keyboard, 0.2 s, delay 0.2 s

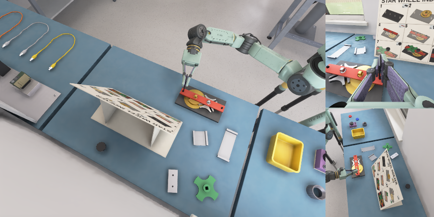R 120 660 426, -23 36 -90, -97 1 25, 4. Base. Camera 776, 2 92 40, 100 -2 0

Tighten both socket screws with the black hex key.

> a1 f2 x4
